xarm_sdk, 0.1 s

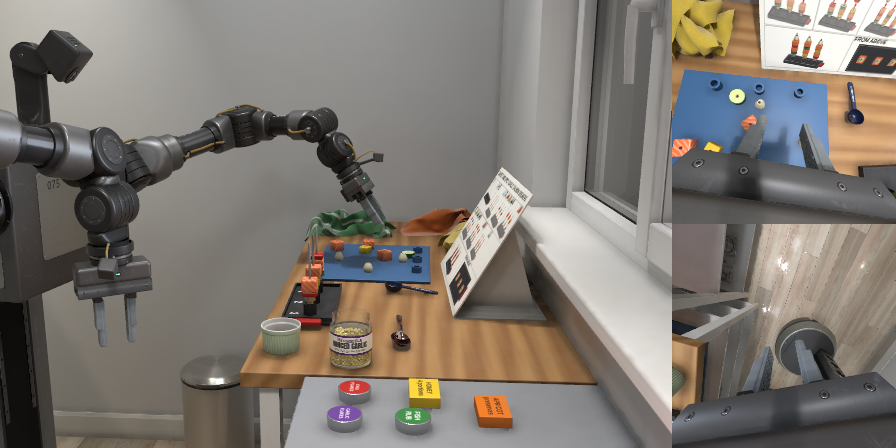R 400 -268 102, 0 0 -100, -71 -71 0, 32. L 608 578 137, 56 3 -83, 5 -100 0, 46. Base. Camera 1056 -1172 511, -30 93 -21, 95 31 0
right.set_servo_cartesian([400.0, -268.0, 102.4, 180.0, 0.0, -45.0])
right.set_gripper_position(249)
left.set_servo_cartesian([607.7, 578.4, 136.7, -179.8, -34.0, 2.5])
left.set_gripper_position(356)
base.move(0.0, 0.0, 0.0)

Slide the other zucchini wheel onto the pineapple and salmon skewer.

right.set_servo_cartesian([400.0, -268.0, 102.2, 179.9, 0.0, -45.0])
left.set_servo_cartesian([623.3, 628.0, 117.8, -180.1, -33.4, 0.7])
